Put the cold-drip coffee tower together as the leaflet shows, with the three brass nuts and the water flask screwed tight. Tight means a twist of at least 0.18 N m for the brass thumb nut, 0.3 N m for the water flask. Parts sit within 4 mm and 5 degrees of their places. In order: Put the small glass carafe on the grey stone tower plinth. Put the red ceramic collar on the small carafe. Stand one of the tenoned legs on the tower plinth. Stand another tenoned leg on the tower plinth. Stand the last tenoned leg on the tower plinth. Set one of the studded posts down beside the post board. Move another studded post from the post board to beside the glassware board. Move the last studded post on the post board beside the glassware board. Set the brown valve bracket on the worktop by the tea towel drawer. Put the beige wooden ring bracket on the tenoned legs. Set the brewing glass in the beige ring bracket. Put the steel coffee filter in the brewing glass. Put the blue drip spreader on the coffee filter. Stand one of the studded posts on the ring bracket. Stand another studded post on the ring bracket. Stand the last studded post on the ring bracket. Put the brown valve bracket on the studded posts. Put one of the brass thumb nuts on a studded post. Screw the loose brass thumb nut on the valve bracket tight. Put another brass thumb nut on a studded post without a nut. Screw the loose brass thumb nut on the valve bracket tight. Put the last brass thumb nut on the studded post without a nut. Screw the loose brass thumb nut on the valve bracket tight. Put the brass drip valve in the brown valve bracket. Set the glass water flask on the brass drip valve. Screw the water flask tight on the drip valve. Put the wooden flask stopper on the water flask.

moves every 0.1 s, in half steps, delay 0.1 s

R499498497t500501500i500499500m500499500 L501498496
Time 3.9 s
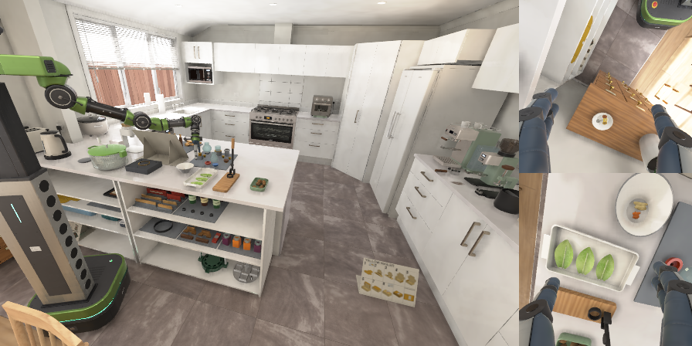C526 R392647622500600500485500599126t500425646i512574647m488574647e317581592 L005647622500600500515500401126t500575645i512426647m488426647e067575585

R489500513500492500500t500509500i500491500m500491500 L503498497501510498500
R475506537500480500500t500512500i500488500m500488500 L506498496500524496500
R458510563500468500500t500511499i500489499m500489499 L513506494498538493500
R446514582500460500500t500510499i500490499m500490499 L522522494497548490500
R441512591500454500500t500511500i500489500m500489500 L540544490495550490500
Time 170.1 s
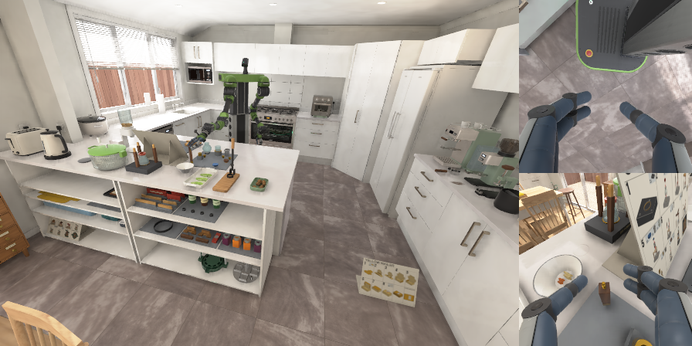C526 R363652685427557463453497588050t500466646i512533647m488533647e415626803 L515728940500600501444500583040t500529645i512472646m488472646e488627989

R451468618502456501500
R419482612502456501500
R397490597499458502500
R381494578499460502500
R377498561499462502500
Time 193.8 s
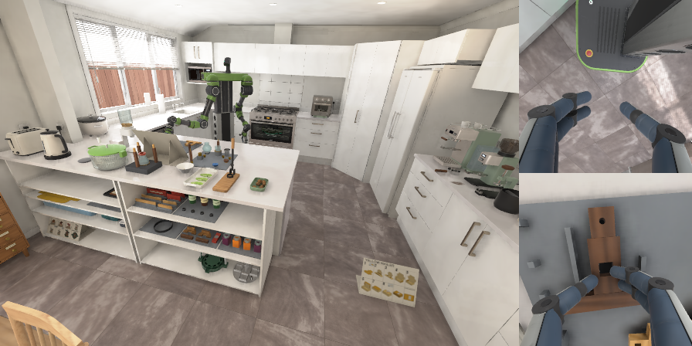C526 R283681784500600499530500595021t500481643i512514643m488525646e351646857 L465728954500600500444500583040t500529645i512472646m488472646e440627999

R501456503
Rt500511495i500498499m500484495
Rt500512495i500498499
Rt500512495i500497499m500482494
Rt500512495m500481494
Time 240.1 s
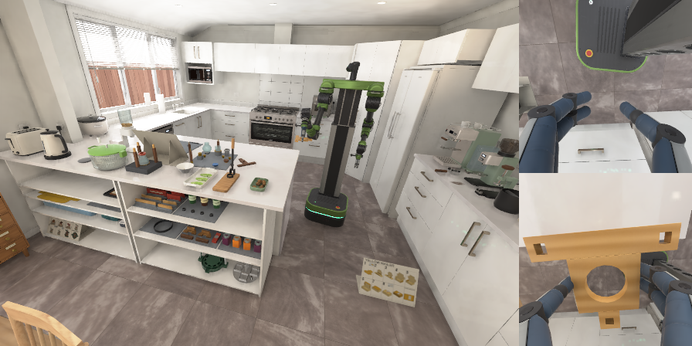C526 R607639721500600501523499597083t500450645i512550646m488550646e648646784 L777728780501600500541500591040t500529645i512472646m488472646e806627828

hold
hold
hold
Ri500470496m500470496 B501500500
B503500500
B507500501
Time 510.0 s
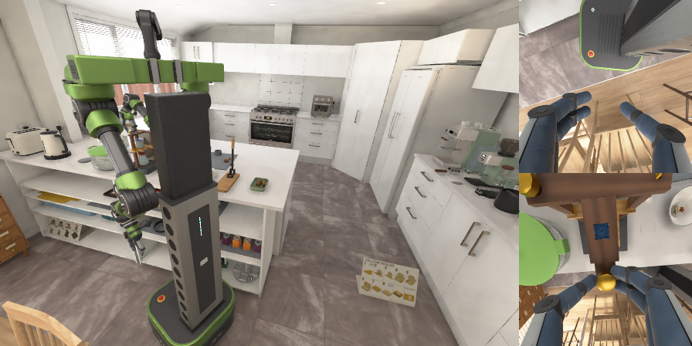C526 R273611635501600500598499480020t500480645i512516646m488518647e354592586 L356708449500600500577500436040t500529645i512472646m488472646e395607409

R502498501499358502500t500495500i500506500m500506500
R501496498499356504500t500494501i500506501
R501496498497362503500t500497501m500503500
R499496497497370503500i500501501m500499500
R501492496497398501500t500509500i500495500m500490500
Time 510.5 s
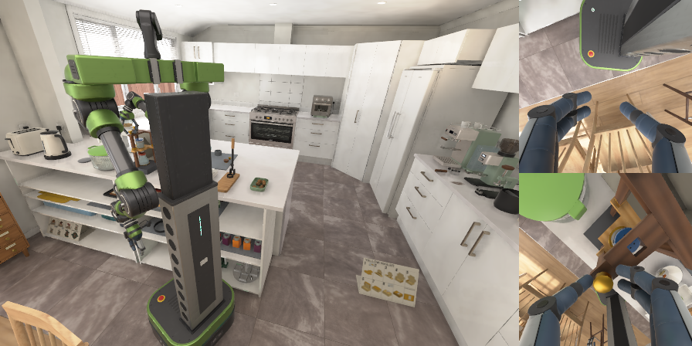C526 R273612635501600501575499567033t500474645i512523646m488524647e351578594 L356708449500600499577500436040t500529645i512472646m488472646e395607409

R502486494497434501500t500511500
Rt500505500i500495500m500495500
R503492497t500499500i500495500m500500499
R505500498500496500500i500495500m500499499
R504504500t500515495i500492497m500489497
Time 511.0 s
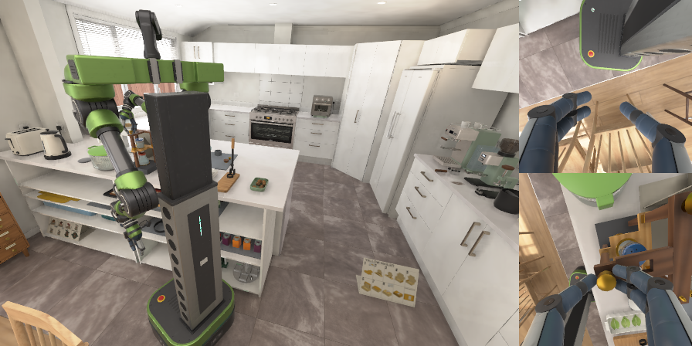C526 R272611635500600500537500593022t500479646i512518647m488519647e346561598 L356708449500600500577500436040t500529645i512472646m488472646e395607409

R503506499502520501500t500526489i500486494m500481493
R503504499500554500500i500486494m500482493
R503504499500586500500t500521491i500487494
R504504500500612500500t500522490i500485494m500480492
R503504497500630500500t500524488i500483493m500478491
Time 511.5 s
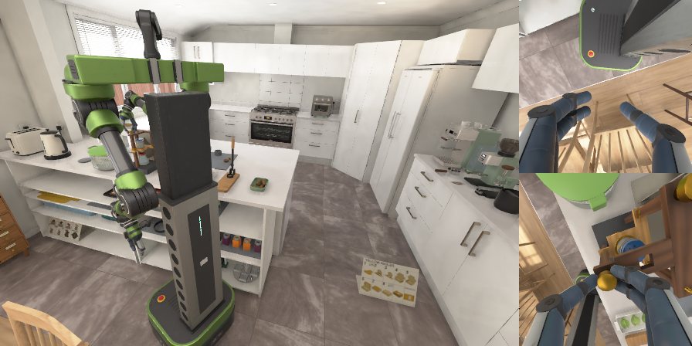C526 R272611635500600500555500584017t500483645i512515646m488517646e348570596 L356708449500600500577500436040t500529645i512472646m488472646e395607409

R503504497499640502500t500527487i500481492m500476490
R501504496499646502500
R501502496501648503500i500481491m500476489
R501502496501642503500t500520491i500485494m500481493
R501502498501604503500t500507497i500495498m500493498
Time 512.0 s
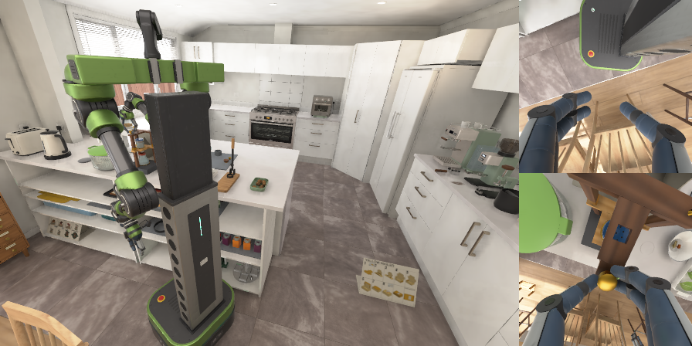C526 R273611635501600499600499509016t500483644i512515646m488517646e353588589 L356708449500600500577500436040t500529645i512472646m488472646e395607409

R501502498501554503500t500499500i500501500m500501500
R503502499502482501500t500498500i500502500m500502500
R503502499502424501500t500498500i500503500m500503500
R502502501502382501500t500497500i500504500m500504500
R502498501499364502500t500494500i500506500m500505500
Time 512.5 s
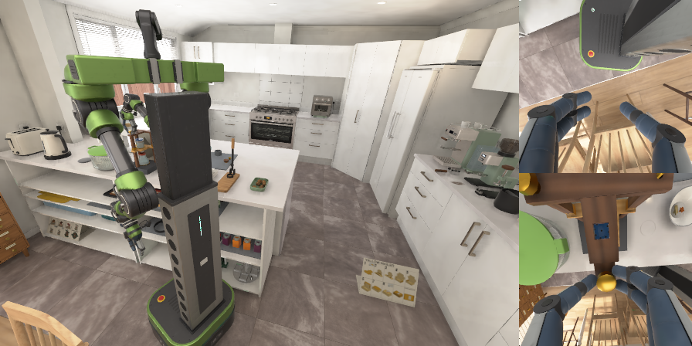C526 R273612635501600500598499480022t500480645i512518646m488520647e354592586 L356708449500600500577500436040t500529645i512472646m488472646e395607409

R502496501499358502500
R500494500499358504500
R500494500497366503500t500499501
R498496499497376503500
R501494498497398501500t500507501i500493501m500492500
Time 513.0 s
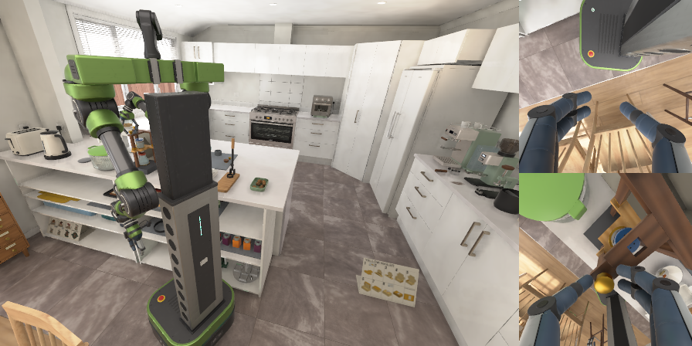C526 R273612635501600501575499566033t500474645i512524646m488524647e351578594 L356708449500600500577500436040t500529645i512472646m488472646e395607409

R501488496499432502500t500505499i500499500m500498499
R504486495t500512496i500491498m500490497
R504490495500486500500t500522490i500483494m500482494
R505498498t500529485i500476490m500476490
R503502497500498500500t500525487i500483493m500474490
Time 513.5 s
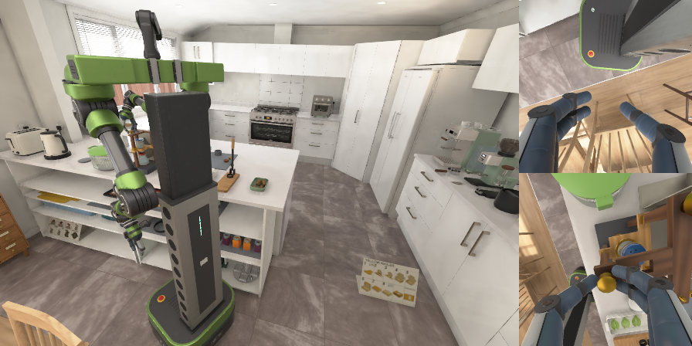C526 R272611635500600500537500593017t500483644i512514644m488520646e347562598 L356708449500600500577500436040t500529645i512472646m488472646e396607409

R503504497500514500500t500523489i500486495
R503504497500544500500t500517493i500492497m500478492
R503504497500576500500t500516494i500493498m500479493
R503502497499604502500t500519492i500491497m500478492
R503502497499624502500t500522490i500489495m500476490
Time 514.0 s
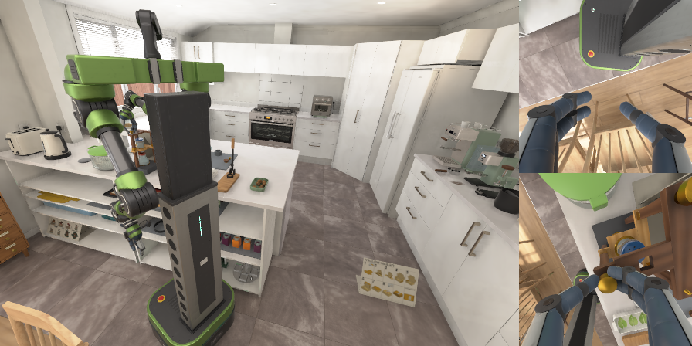C526 R272611635501600501552499585015t500484643i512511644m488519646e348568597 L356708449500600500577500436040t500529645i512472646m488472646e396607409

R503504497499638502500t500525487i500486493m500473488
R504502495499644502500
R502502494499646502500
R502502494501646503500t500522490i500488495m500475490
R500502496501616503500t500510496i500494498m500488496
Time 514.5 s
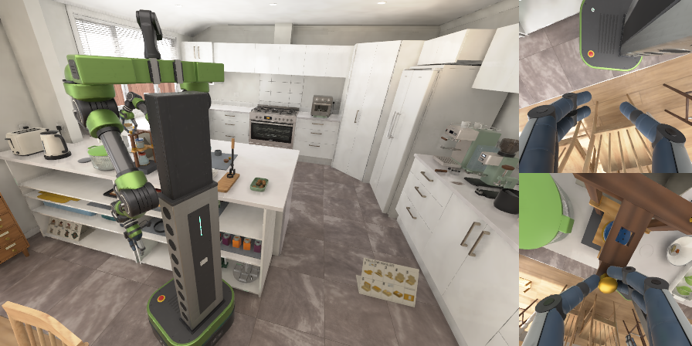C526 R273611635501600500599499515014t500484643i512511644m488519646e353588590 L356708449500600499577500436040t500529645i512472646m488472646e395607409

Rt500499500i500501500m500500501
R499502497501504503500t500498500i500502500m500502500
R501502498502440501500t500498500i500503500m500503500
R501502498500394500500t500498499i500504500m500504499
R503500499500368500500t500498500i500503500m500503500
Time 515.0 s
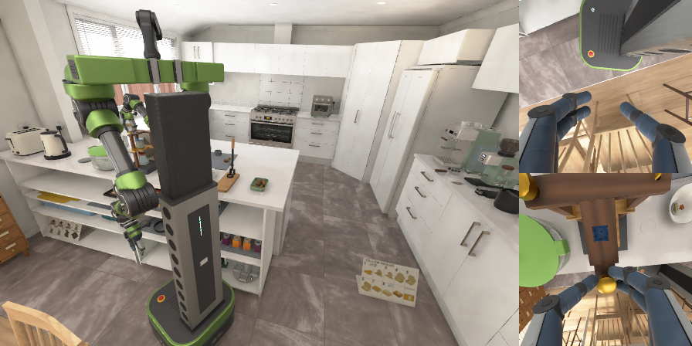C526 R272612635501600500597499476019t500481644i512513644m488521646e354592586 L356708449500600500577500436040t500529645i512472646m488472646e395607409

R503498499499360502500i500502500m500501500
R501496498499356504500t500499500
R501496498499362504500
R500496500497370503500
R501494498497388501500t500502502i500500502m500495500
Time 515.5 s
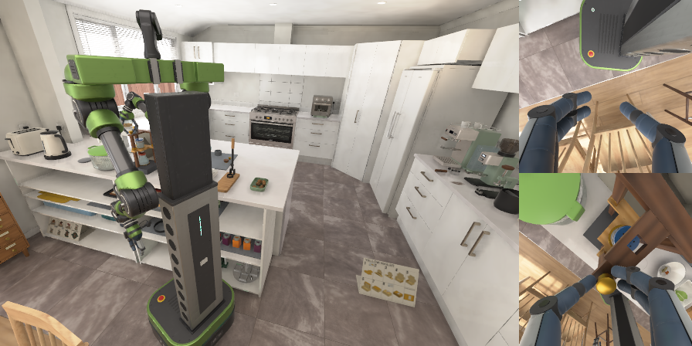C526 R273612635501600501578499562025t500478643i512516644m488524646e351579594 L356708449500600500577500436040t500529645i512472646m488472646e396607409

R501488496497422501500t500507502m500490500
R504486495t500496502i500499502m500496501
R504488495t500501500i500501501m500499500
Rt500513495i500492497m500490496
R503494499500498500500t500525489i500483493m500482493
